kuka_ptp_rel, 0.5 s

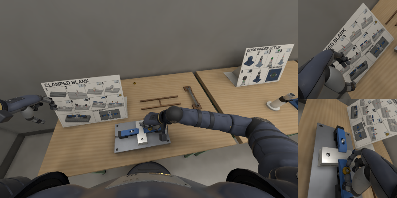R joints 45 38 -80 120 45 -55 13, 355 -12 79, -4 -2 -100, 37 93 -3, 10, tips 14 30 106, 22 66 109, 6 44 74, -9 41 67, -20 40 61. L joints 99 116 -99 132 83 -56 8, 351 430 273, 0 0 -100, -98 18 0, 49, tips 15 -15 124, 24 -78 125, 6 -79 125, -10 -40 66, -21 -39 60. Torso joints 838. Base. Camera 124 -1 680, 59 -1 -80, -1 -100 0

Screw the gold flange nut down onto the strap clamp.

R: PTP_REL {A1 -0.01, A2 -0.04, A3 0.00, A4 0.02, A5 -0.05, A6 -0.05, A7 0.04}
R: GRIP(0.0)
R: SET_thumb({thumb_x 1.5, thumb_y 10.7, thumb_z -2.1})
R: SET_index({index_x -2.3, index_y -11.3, index_z -2.9})
L: PTP_REL {A1 0.00, A2 0.05, A3 -0.01, A4 -0.02, A5 0.05, A6 0.02, A7 -0.08}
L: GRIP(49.1)
